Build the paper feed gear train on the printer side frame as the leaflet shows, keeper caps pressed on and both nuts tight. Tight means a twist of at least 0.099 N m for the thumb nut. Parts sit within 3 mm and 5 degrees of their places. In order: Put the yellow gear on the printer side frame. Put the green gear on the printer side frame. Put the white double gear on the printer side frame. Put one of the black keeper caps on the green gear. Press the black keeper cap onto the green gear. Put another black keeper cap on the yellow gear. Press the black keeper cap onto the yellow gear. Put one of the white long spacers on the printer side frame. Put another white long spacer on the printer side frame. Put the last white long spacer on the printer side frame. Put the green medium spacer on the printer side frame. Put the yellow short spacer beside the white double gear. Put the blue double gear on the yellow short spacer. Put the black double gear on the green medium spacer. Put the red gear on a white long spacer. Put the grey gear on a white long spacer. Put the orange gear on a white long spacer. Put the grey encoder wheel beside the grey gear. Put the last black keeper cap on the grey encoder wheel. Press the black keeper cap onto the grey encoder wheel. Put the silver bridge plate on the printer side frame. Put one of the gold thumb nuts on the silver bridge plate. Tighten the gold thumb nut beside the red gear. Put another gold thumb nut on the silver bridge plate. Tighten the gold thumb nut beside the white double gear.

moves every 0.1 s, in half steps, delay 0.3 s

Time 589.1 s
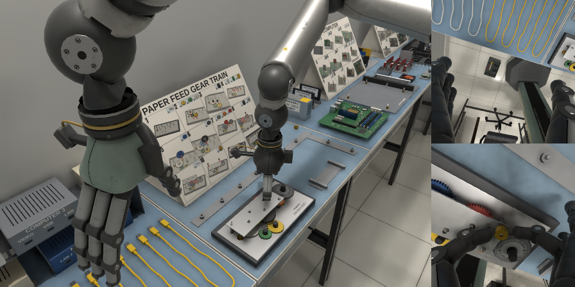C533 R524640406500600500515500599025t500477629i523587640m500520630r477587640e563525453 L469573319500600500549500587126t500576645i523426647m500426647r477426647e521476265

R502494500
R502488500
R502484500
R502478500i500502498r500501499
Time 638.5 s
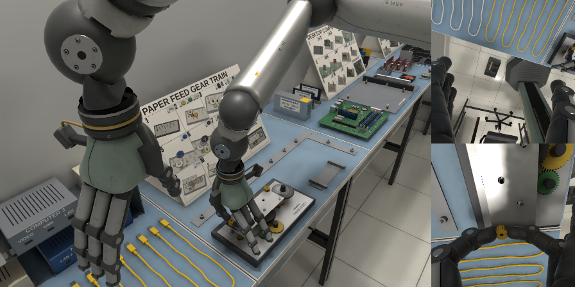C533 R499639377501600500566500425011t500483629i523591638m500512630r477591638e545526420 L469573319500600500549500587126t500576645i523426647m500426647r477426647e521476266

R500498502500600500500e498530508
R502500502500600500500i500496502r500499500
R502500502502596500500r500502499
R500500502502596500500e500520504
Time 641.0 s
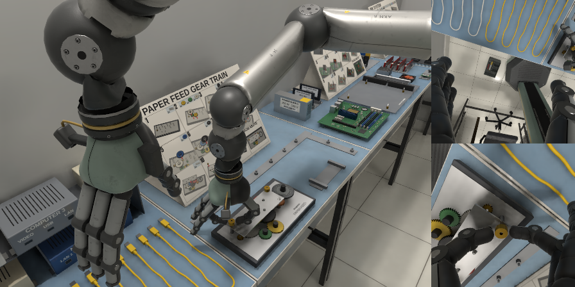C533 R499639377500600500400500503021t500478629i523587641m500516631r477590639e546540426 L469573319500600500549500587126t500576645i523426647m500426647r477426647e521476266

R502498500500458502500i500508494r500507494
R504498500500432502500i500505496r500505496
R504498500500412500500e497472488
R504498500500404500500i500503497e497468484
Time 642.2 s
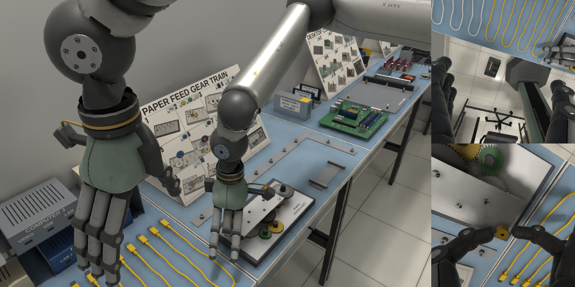C533 R499639377500600500496500400021t500479629i523600632m500518631r477602630e545526421 L469573319500600500549500587126t500576645i523426647m500426647r477426647e521476266

R502498502498406500500e500500500
R502498502500422500500e500500496
R502500502500444502500e498502498
R504498502500470502500e498504500
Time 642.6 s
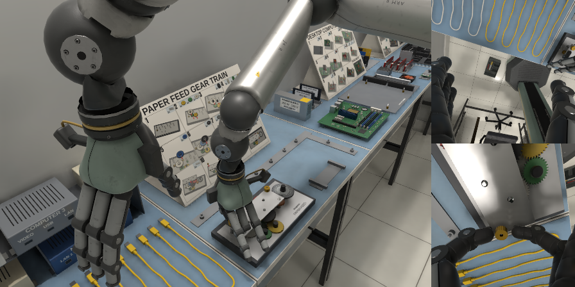C533 R499639377500600499556499417021t500479629i523600632m500518631r477602630e545524419 L469573319500600500549500587126t500576645i523426647m500426647r477426647e521476266

hold
hold
R502498500
Rt500502500i500503497m500498500
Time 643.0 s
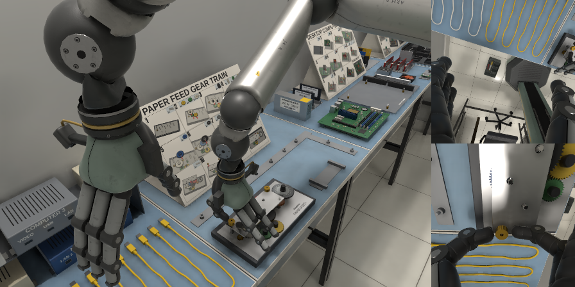C533 R500639377500600500581500442021t500479629i523600632m500518631r477602630e545524419 L469573319500600500549500587126t500576645i523426647m500426647r477426647e521475266

Rt500505500m500495500
Rm500495500
Rt500504500i500503497m500495500
Rt500499500m500495500
Rm500495500
Rt500501499i500503497m500498499
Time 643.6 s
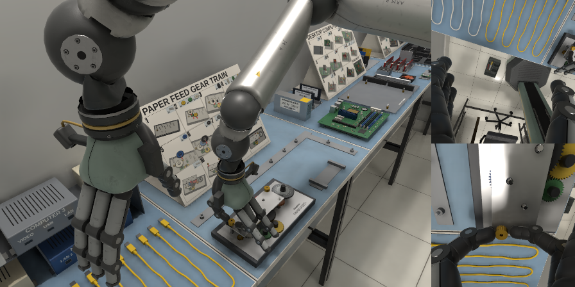C533 R499639377500600500581500441014t500483629i523599632m500514631r477602630e545524420 L469573319500600500549500587126t500576645i523426647m500426647r477426647e521475266

Rt500503498i500500499m500497497r500497503
Ri500498502r500495504
Rt500505499i500497502m500496498r500494505
Rt500504499i500498501r500495504
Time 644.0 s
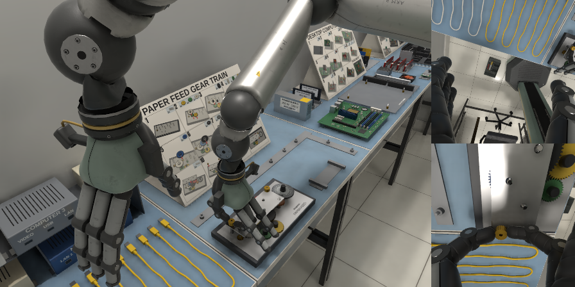C533 R500639377500600500581500441012t500482629i523599633m500511631r477602630e545524420 L469573319500600500549500587126t500576645i523426647m500426647r477426647e521475265

Ri500498501r500494505
R502498500500502500500i500496503
R502498500500520500500i500494504
R502498500500542500500r500499500
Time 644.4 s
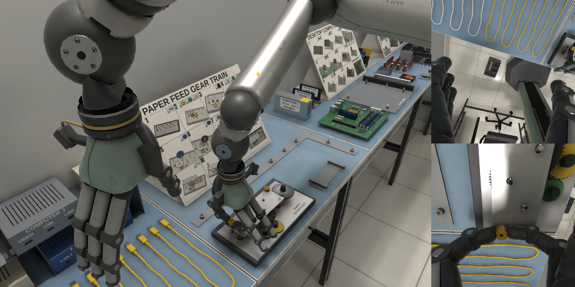C533 R499639377500600500581500441011t500483629i523595636m500512630r477597634e545524420 L468573319500600500549500587126t500576645i523426647m500426647r477426647e521475266

R502498500500568500500
R502498500500588500500i500497501r500501499
R502498500500596500500e499528512
R502498500500594500500e498526506
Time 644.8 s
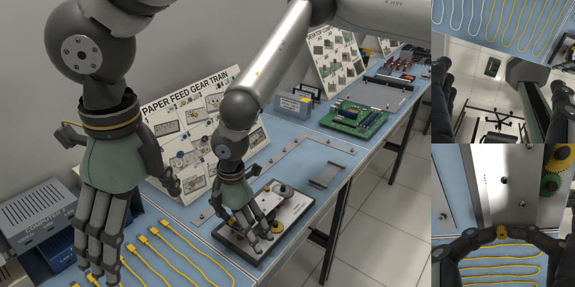C533 R499639377500600500566500425011t500483629i523589639m500512631r477591638e545527421 L469573319500600500549500587126t500576645i523426647m500426647r477426647e521475265

R502498500500594500500e501530510
R502498502500596500500e501532510
R502498502500596500500e501530510
R500500502500596500500e500530506
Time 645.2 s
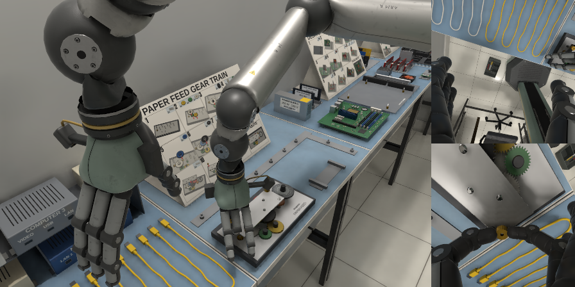C533 R499639377500600500510500401011t500483629i523586640m500512631r477589640e545531423 L469573319500600500549500587126t500576645i523426647m500426647r477426647e521475265

R500500502500598500500e498512498
R500498502500600500500e498506498 Le494498504
R502498502500598500500e500498496
R502500502500592500500e500506500 Le498506504
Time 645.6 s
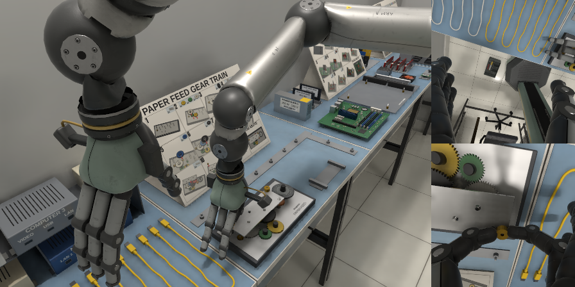C533 R499639376500600500435500424011t500484629i523586640m500512631r477589640e545538426 L469573319500600500549500587126t500576645i523426647m500426647r477426647e521476266

R502496502500576500500e500512498
R502498502500558500500e498514502
R502500502500530500500 Le494504504
hold
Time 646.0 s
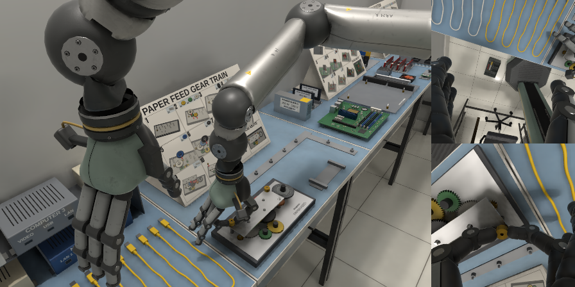C533 R499639377500600500403500476011t500484629i523587640m500512631r477589640e546538426 L469573319500600500549500587126t500576645i523426647m500426647r477426647e521476266

hold
hold
Rt500502499m500496498r500503498
Rt500501500m500499500r500501499
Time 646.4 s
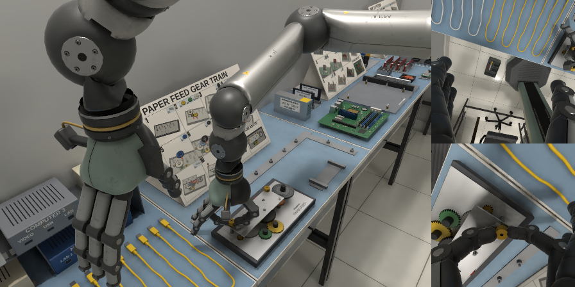C533 R499639377500600500400500504011t500483629i523587640m500512631r477589640e546541427 L469573319500600500549500587126t500576645i523426647m500426647r477426647e521476265

Rt500499500m500501500r500501500
hold
Rt500499500m500501500
Rt500499500m500501500r500501500
Rt500497500m500503500
Rt500495500m500504500
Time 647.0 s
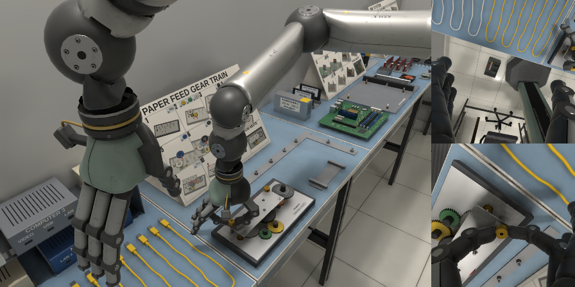C533 R499639377500600500400500503013t500482629i523587640m500513631r477589640e546541427 L469573319500600500549500587126t500576645i523426647m500426647r477426647e521476265

hold
Rt500498500i500507496m500503500r500506496
Rt500501500i500511493r500506496
Ri500512492r500511492
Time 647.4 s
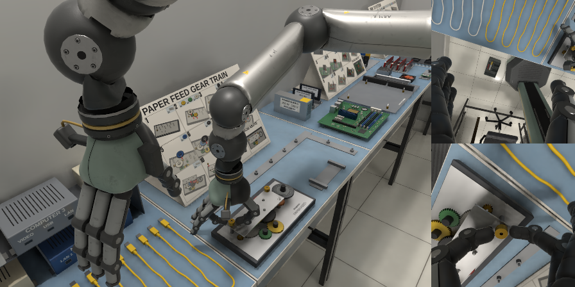C533 R499639377500600500400500503020t500479629i523587640m500516631r477588640e546541427 L469573319500600500549500587126t500576645i523426647m500426647r477426647e521476265

R504498500500496500500i500509494
R504498500500480500500i500506495r500505496
R502498500500458500500i500504497r500504497
R502498500500432500500r500504497e497476490
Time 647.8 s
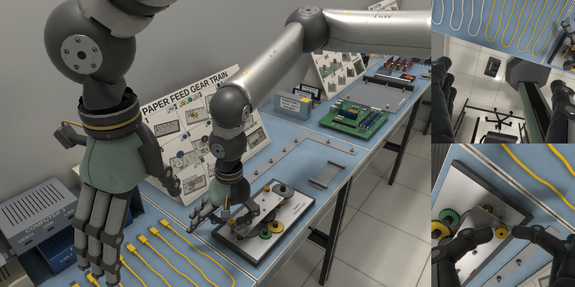C533 R499639377500600500400500502021t500479629i523598633m500518631r477596635e546541427 L469573319500600500549500587126t500576645i523426647m500426647r477426647e521476265

R504498500500414500500r500504496e497470488
R504498500500406500500r500503497e497472488
R504498500498404500500r500503497e499472490
R504498500498402500500r500503498e499472486
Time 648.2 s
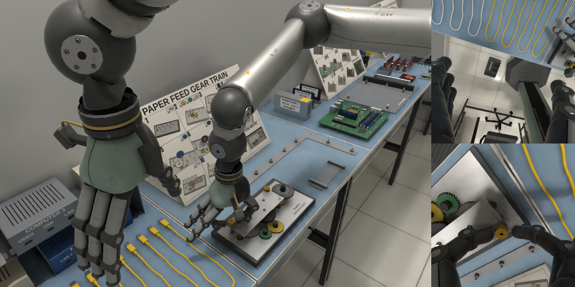C533 R499639377500600500406500465021t500479629i523603629m500518631r477600632e545538426 L469573319500600500549500587126t500576645i523426647m500426647r477426647e521476265

R504498500500404502500e499472484
R504498500500404502500r500503497e499472482
R504498500500404500500e499474482
R504498500500402500500e499472480
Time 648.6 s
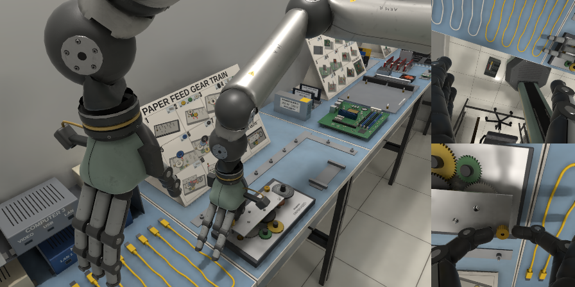C533 R499639376500600500453500412021t500479629i523602629m500518631r477600631e545531423 L469573319500600500549500587126t500576645i523426647m500426647r477426647e521476265

R504498500500404500500e499484486
R504500502500404500500e500494494
R502498502498406500500e500502500
R502496502500422500500
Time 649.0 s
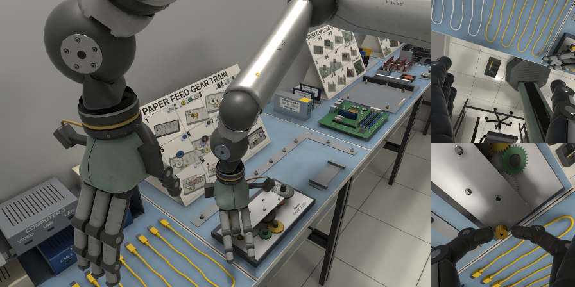C533 R499639376500600500532500405021t500479629i523602629m500518631r477602629e545524419 L469573319500600500549500587126t500576645i523426647m500426647r477426647e521476265

R504498502500444500500
R504498500500470500500
hold
hold
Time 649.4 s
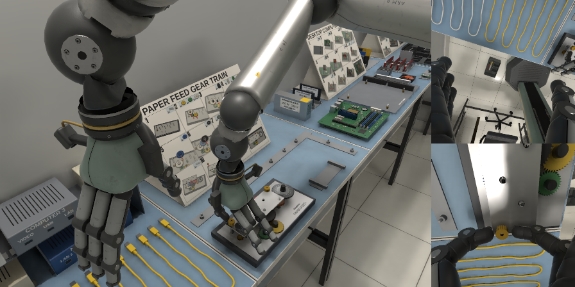C533 R499639377500600500576500435021t500479629i523602629m500518631r477603629e545523419 L469573319500600500549500587126t500576645i523426647m500426647r477426647e521476265

hold
Rt500504500m500496500
Rt500505500m500495500
Rt500505500m500495500
Rt500499500m500494500
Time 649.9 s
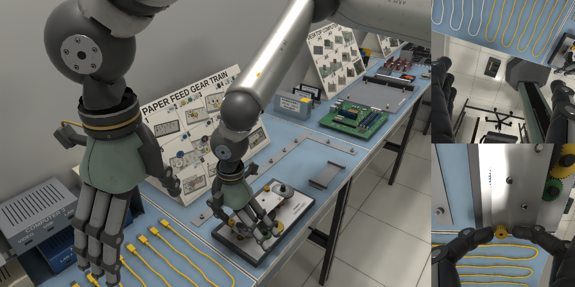C533 R499639377501600500581499441021t500479629i523602629m500518631r477603629e545522418 L469573319500600500549500587126t500576645i523426647m500426647r477426647e521476265

Rm500494500
Rt500500499m500499499
Rt500503498i500499501m500497497r500498502
Rt500504498i500496504r500494505
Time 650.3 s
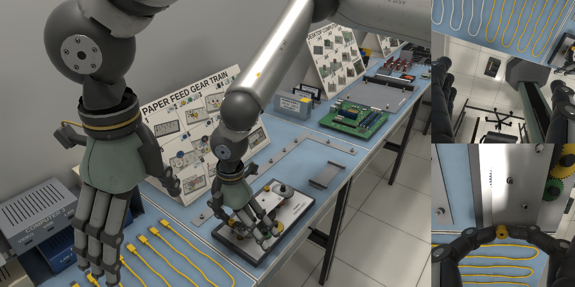C533 R499639377501600500581499441013t500482629i523602629m500513631r477603629e545522418 L469573319500600500549500587126t500576645i523426647m500426647r477426647e521476265

Rt500504499i500494505m500496498
Ri500494505r500494505
Ri500495504r500494505
Ri500495504r500494505
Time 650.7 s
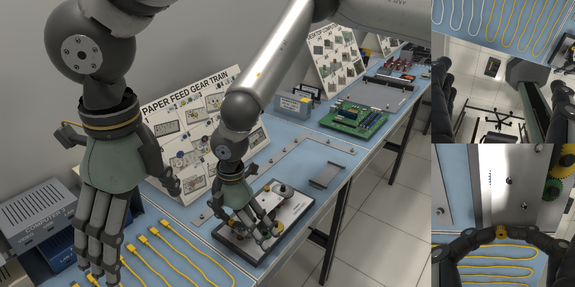C533 R499639377501600500581499441012t500482629i523600631m500512630r477600632e545522418 L469573319500600500549500587126t500576645i523426647m500426647r477426647e521476265

R504498500500510502500r500494504
R502498500500530500500r500498501
R502498500500556500500i500499500
R502500500500578500500i500501499r500498501
